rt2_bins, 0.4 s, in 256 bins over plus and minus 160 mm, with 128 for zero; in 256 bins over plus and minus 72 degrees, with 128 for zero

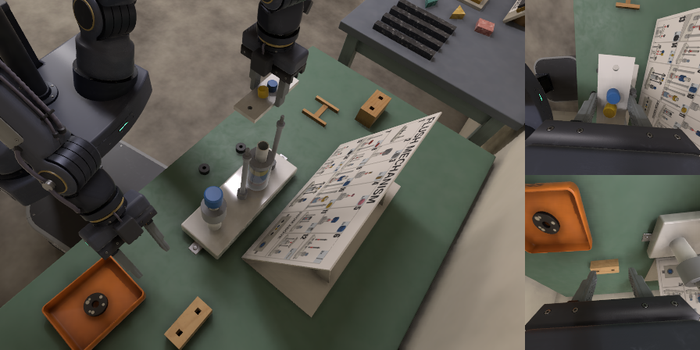R 498 -199 114, 55 -9 -83, 16 99 0, 55. L 527 159 258, 0 1 -100, 99 -15 0, 52. Base. Camera 714 -297 758, -17 49 -86, 86 50 11

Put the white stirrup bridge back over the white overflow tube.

0 128 127 128 128 128 128 127 146 85 126 128 128 128 158 128 128 128
